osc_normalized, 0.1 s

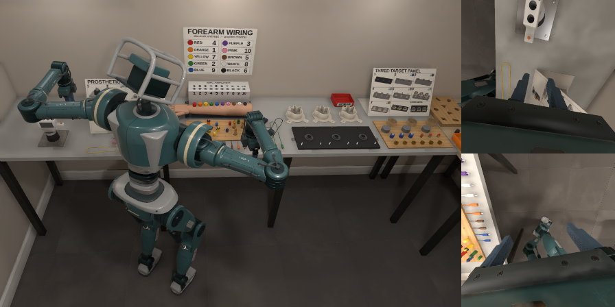R 290 -343 1022, 0 0 -100, -71 -70 0, 110. L 148 613 1013, 0 1 -100, 85 53 0, 36. Base. Camera -762 -721 2120, 65 29 -71, 46 -88 6

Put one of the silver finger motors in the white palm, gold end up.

[0.000, 0.000, 0.000, 0.000, 0.000, 0.000, -1.00, 0.090, -0.090, 0.015, 0.000, 0.000, 0.000, 0.35, 0.000, 0.000, 0.000]
